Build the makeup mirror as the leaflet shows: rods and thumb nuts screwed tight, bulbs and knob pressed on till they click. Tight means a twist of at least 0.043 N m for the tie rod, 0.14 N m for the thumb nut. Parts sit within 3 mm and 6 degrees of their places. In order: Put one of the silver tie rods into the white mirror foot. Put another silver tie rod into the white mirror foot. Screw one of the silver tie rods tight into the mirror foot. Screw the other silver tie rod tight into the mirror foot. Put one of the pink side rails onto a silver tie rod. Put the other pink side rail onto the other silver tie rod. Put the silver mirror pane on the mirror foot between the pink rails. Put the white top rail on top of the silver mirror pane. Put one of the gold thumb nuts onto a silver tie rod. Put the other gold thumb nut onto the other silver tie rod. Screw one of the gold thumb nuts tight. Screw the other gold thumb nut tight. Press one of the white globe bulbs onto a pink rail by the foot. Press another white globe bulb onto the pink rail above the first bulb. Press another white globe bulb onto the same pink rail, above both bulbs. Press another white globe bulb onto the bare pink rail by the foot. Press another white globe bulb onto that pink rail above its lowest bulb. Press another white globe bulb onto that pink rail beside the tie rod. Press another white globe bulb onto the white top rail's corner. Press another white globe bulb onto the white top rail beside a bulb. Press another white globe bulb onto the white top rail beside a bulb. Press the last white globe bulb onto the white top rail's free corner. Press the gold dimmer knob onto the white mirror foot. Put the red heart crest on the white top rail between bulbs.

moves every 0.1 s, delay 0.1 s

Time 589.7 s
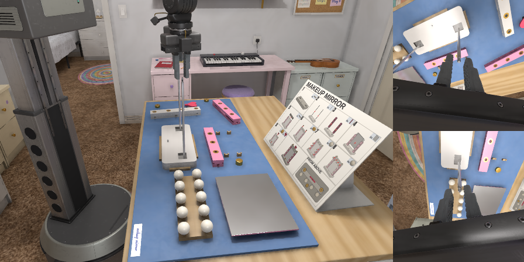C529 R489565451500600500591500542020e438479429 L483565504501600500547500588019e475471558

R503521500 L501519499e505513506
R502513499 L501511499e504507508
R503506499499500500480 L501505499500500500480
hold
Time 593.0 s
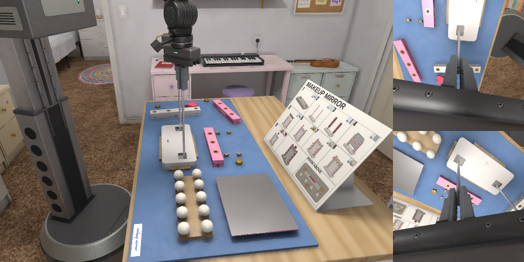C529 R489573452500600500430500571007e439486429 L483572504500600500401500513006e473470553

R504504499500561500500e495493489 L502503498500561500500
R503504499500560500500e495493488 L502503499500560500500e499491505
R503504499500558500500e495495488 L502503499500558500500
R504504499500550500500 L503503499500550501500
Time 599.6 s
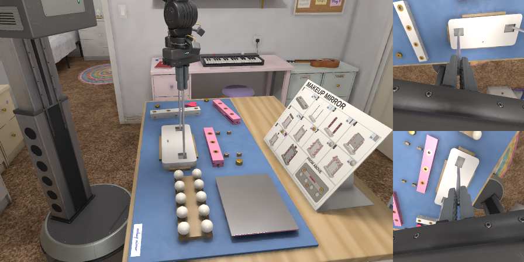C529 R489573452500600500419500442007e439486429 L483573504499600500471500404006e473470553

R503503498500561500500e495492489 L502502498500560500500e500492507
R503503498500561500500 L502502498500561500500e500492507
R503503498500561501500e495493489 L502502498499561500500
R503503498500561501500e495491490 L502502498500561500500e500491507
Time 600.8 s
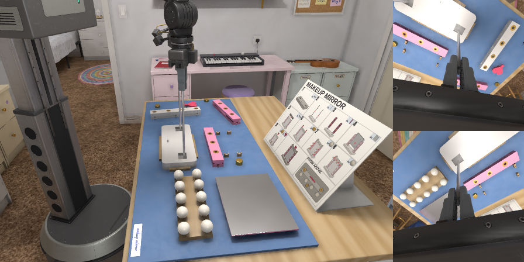C529 R489573452500600500534500594007e439488428 L483573504500600500470500595006e472468552

L502502499500508500500
hold
R503502501500497500500 L502502499500498500500
R503502501500486500500 L502502499500486500500
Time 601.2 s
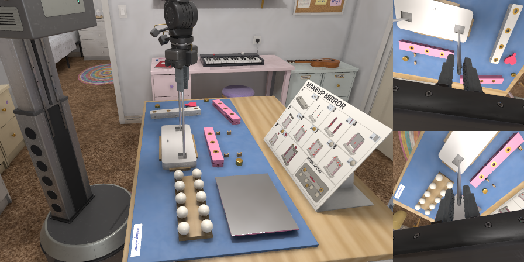C529 R489573451500600500552500585017e439489429 L483573504500600500489500599016e471467551

R503502500500473500500 L502502499500472500500
R503502499500458501500 L502502499500457500500
R503502500500446501500 L502502499500446500500
R503502501500440501500e495479493 L502502499500440500500
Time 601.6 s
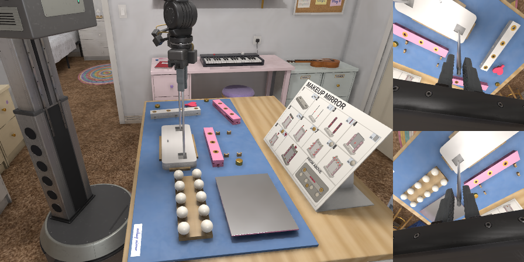C529 R489573451500600500519500598017e439488428 L483573504500600500455501589016e472470553

R503503500500439500500 L502502499500440501500
R503503499500439500500e495476495 L503502499500439501500
R503503499500440501500 L502502499500440500500
R503502499500440501500 L502502498501439500500
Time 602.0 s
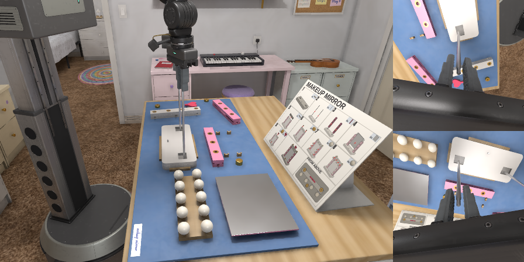C529 R489573452501600500438501578017e439482430 L483573504500600500403500524016e475475556

R503502499500439500500e495486492 L502501499500439500500
R503502499500439500500e494489489 L502502499500439500500
R503502499500439500500e494489489 L502502499500439500500
R503502500500439500500e495490490 L502502498500439501500e501497505
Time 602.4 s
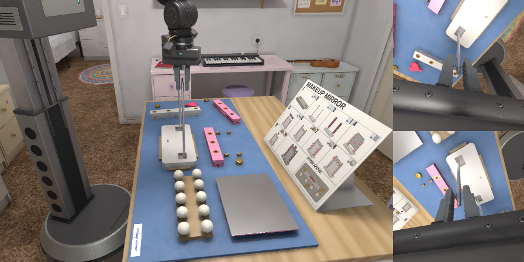C529 R489573452500600500400500503017e439480431 L483572504500600500419500442016e477481558

R503502500500440500500e495490490 L502502499500439501500
R503502499500439501500e495491490 L501502499501439500500e500493505
R503502499500439501500e495490490 L501503499501439500500e500495506
R503502499500440500500e495490490 L501502499500440500500e500491505
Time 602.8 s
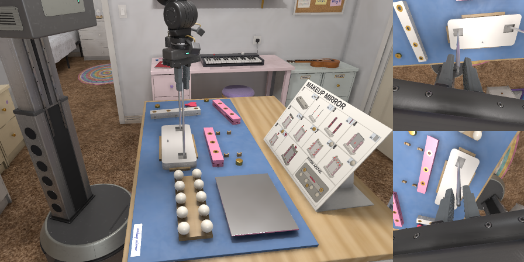C529 R489573452500600500433500425017e439479431 L483573504500600500493500400016e477482558

R503502499500439500500e495489491 L502502499500439501500
R503502499500439500500e495490490 L502502499500439501500e500492505
R503503500500440500500e495491490 L502502499500439500500
R503503500500440500500e495491490 L502501499500439500500e500491505
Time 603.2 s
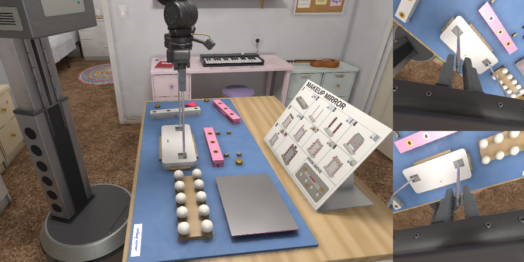C529 R489573452500600500514500401017e439479432 L483573504500600500571500430016e477482558

R503502499500440500500e495491490 L502502498500440500500
R503502499500439501500e495490491 L502502498500439501500e500492504
R503502499500439501500e495490491 L502502499500439501500
R502503500500439500500e495490490 L502502499500439500500e500492505
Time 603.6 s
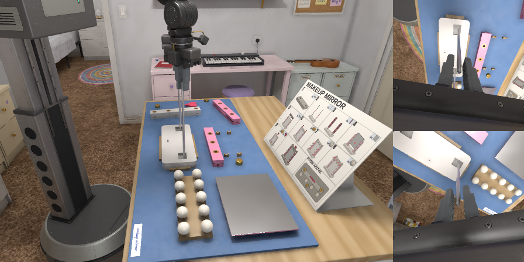C529 R489573452500600500584500446017e439479432 L483573504500600500600500509016e477482558

R502502500500441500483e495490490 L502502499500441500483
R503502499500450500500 L502501499500450500500
R503502499500462501500 L502502499500462501500
R503502499500479501500 L502502499500479501500
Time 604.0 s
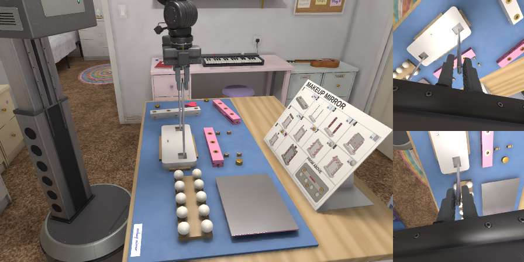C529 R489573452500600500597500524008e439479432 L483573504501600500562500578016e477483559

L502502498
L502502498500499500500
hold
hold
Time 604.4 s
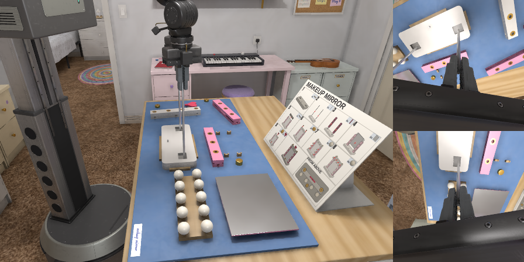C529 R489573452500600500591500542007e439478433 L483573504500600500546500589006e478485559

hold
hold
hold
R503502499500513500500 L502502498500513500500e500489505
R503502499500528500500 L502502498500528500500
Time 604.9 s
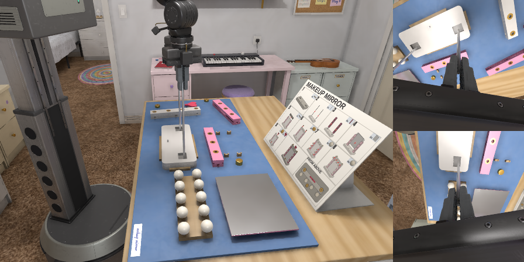C529 R489573452500600500591500540007e439478433 L483573504500600500548500588006e478485559

R503503499500544500500 L502502498500544500500
R503503499500554500500 L502502498500554500500e497481500
R503503499500560501500 L502502498500559500500
R503503499501561500500 L502502499500561500500
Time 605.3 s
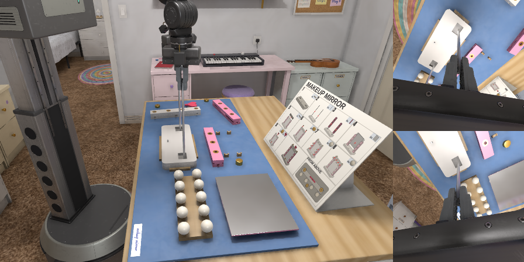C529 R489573452500600499597500477007e439481431 L483573504500600499591500541006e477481558

R503503499501561500500 L502502498501562500500
R503503499501561500500e495500485 L503502498501561500500e495479499
R503503499500561501500 L503502498500560500500
R503504499500560501500e495494488 L503502498500560500500e493476497
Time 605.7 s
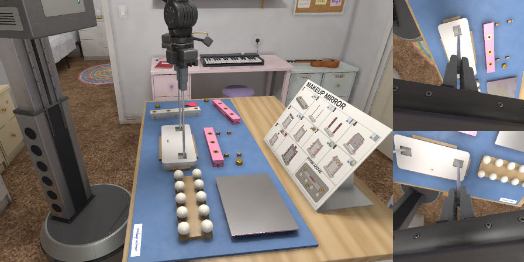C529 R489573452500600500544500410007e439486429 L483573504499600500590500456006e475476556

R503504499500560500500e495491489 L503502498500560499500
R503504499500561500500e495491488 L503502499500561499500e496484501
R504503499500562501500e495492488 L503502498500561499500e499492504
R504503499500561501500e495493489 L503502498500560500500
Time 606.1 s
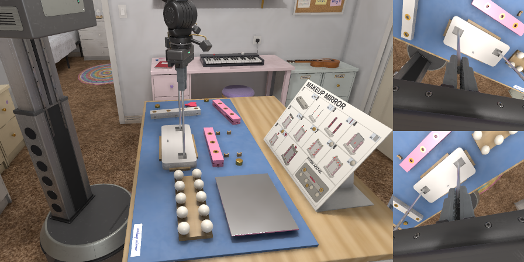C529 R489573452500600500461500408007e439486429 L483573504500600500524500403006e473471553

R503503499500561501500e495494488 L503502499500561500500e499492505
R503503498500560500500e495491489 L502502498500560499500
R503503499500561500500e495491488 L503502498500561500500e500493506
R503503499500561501500e495494488 L503502498500561500500e500492506
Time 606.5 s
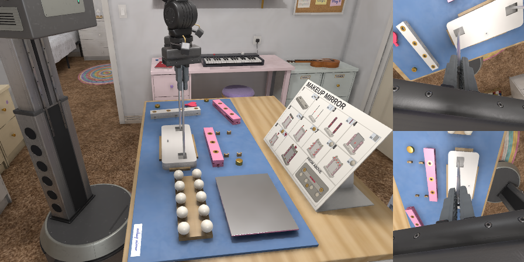C529 R489573452500600500404500471007e439486429 L483573504500600500442500418006e473471553

R504503499500561501500e495494489 L502502498500560500500e500492507
R504503499500561500500e495493489 L502502498500561500500e500492506
R503503499500561500500e495494488 L502502498500561500500
R503503499500561500500e495491488 L502502498500561500500e500492506
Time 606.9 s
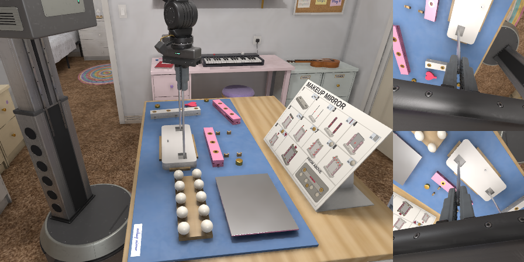C529 R489573452500600500416500554007e439486429 L483573504500600500400500491006e473471553

R503503499500561500500e495491489 L501502498500561500500
R503503499500561500500e495493488 L502502498500562500500e500493506
R503503499500561500500e495493488 L501502498500561501500e501495507
R504503498500559500500 L501502498500558501500
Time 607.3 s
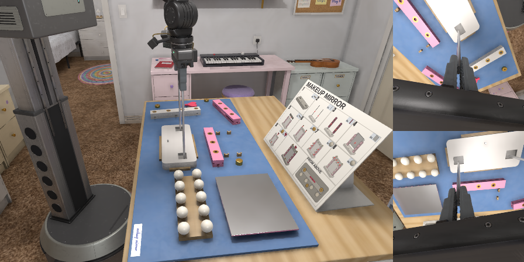C529 R489573452500600500487500599007e439486429 L483573504501600500429500571006e473470553

R504503499500551500500e495498487 L501502498500550500500
R504503499500538500514e495497487 L501502498500538500514e497487503
R503503499500522500510 L501502498500522500510
hold
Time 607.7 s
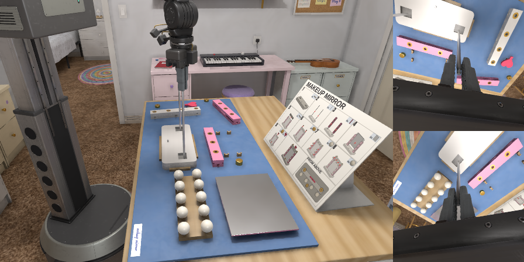C529 R489573452500600500549500587015e440488429 L483573504500600500486500599019e472469552

hold
R504502500500497500500 L503502500500497500500
R504502500500486500500 L502502500500486501500
R503502500500473501500 L502502499500473501500
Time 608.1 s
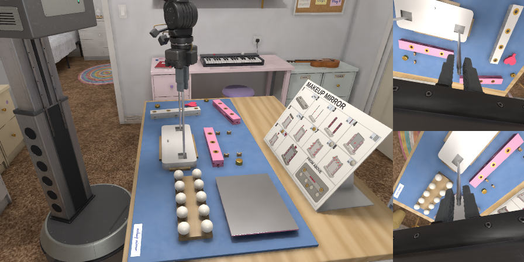C529 R489573452500600500549500587017e439488429 L483573504501600500486500599016e472469552

R503503500500458501500 L502502498500458500500
R504502499500446500500 L503502499501446500500
R503502499500440500500e494479491 L503502499500440500500
R502503500500440501500 L502503499500440500500
